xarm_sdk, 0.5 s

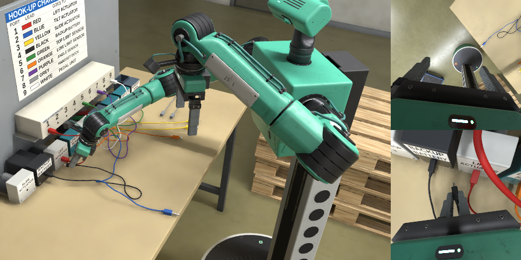R 782 -242 856, 47 -10 -88, -20 -98 0, 12. L 505 319 1403, 0 0 -100, 0 -100 0, 110. Base. Camera 753 1182 1968, -25 -79 -56, -96 25 8
right.set_servo_cartesian([781.7, -241.7, 856.4, 180.0, -28.4, -11.5])
right.set_gripper_position(92)
left.set_servo_cartesian([504.9, 319.3, 1403.4, 179.9, 0.1, 0.0])
left.set_gripper_position(850)
base.move(0.0, 0.0, 0.0)

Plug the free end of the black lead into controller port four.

right.set_servo_cartesian([725.7, -225.4, 888.0, 180.0, -28.4, -15.2])
right.set_gripper_position(0)
left.set_servo_cartesian([505.0, 319.3, 1403.4, 179.9, 0.1, 0.0])
